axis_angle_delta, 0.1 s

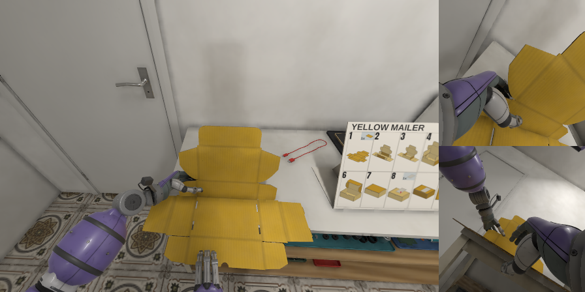R 290 58 768, 87 14 -46, 46 8 89, 53, tips 15 13 125, 21 81 126, 4 81 125, -12 81 121. L 519 107 822, 14 -93 -33, -94 -23 24, 47, tips 15 -15 125, 21 -78 125, 4 -78 126, -12 -79 122. Base. Camera 172 7 1314, 74 6 -66, 8 -100 0

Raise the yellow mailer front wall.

right position: 2.3 0.0 -0.4; rotation: -0.32 0.61 0.72 0.4; thumb: 0.0 0.0 0.0; middle: 0.0 -0.1 0.1; ring: 0.0 0.0 0.0
left thumb: 0.0 0.0 0.0; ring: 0.0 0.0 0.0
base: 0.0 0.0 0.0
